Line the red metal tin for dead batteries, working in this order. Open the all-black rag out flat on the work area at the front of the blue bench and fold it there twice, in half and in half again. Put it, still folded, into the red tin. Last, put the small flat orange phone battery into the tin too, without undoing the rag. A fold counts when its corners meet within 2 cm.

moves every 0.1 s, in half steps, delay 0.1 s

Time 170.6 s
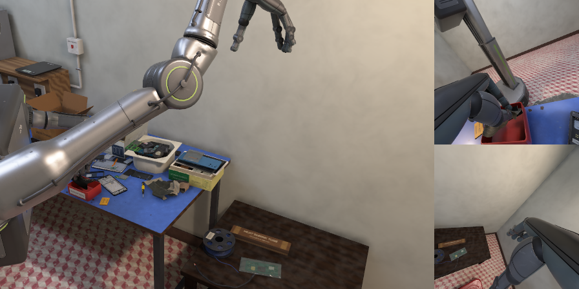C529 R530558495500600500595500532114t518487647i525624648m505625649r485625645l467623622e478567436 L358741597480598495516508598000t513453648i520438650m508446575r488449566l474451560e313663581

L500526496
L502526496502502500500
L502524498496502494500
L502524498492502490500
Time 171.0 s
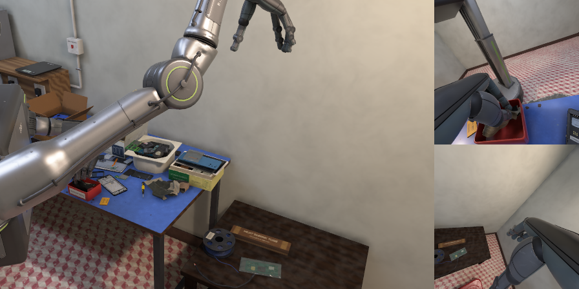C529 R529558495500600500595500532114t518487647i525624648m505625649r485625645l467623622e478567436 L358746597476597499517506598000t513453648i520438650m508446575r488449566l474451560e316670579

L500522498490502486500
L500520498490500484500
L500520500488500484500i506533484
L498518500488498484500
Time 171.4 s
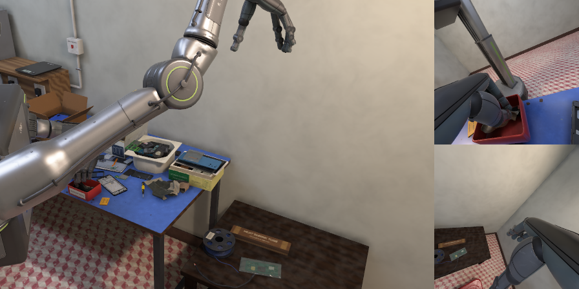C529 R530558495500600500595500532114t518487647i525624648m505625649r485625645l467623622e478567436 L359751597485599492518511598000t513453648i520438650m508446575r488449566l474451560e317672578

L498518502486498484500
L498516500488498484500
L498512500492498488500
hold
